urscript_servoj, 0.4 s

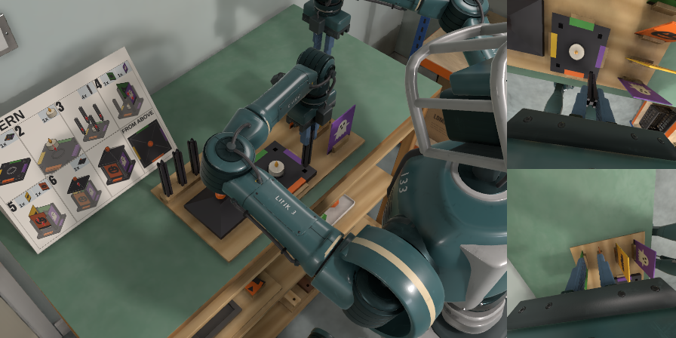R joints 100 41 -91 73 -84 98 -57, 554 -276 191, 0 0 -100, -100 1 0, 22. L joints 101 6 -93 90 -79 88 -97, 408 -56 153, -1 0 -100, -1 -100 0, 16. Torso joints 355. Base. Camera -59 594 1050, 43 -44 -79, -72 -70 -1
servoj([1.7522, 0.7217, -1.5803, 1.2825, -1.4730, 1.7114, -0.9970]) # right
rq_move(203) # right
servoj([1.7648, 0.1010, -1.6300, 1.5652, -1.3710, 1.5315, -1.6931]) # left
rq_move(219) # left
set_torso([0.355])
set_base([0.000, 0.000, 0.0000])

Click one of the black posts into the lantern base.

servoj([1.7471, 0.1030, -1.6424, 1.5726, -1.3878, 1.5146, -1.6901]) # left
rq_move(255) # left
set_base([0.000, 0.000, 0.0001])
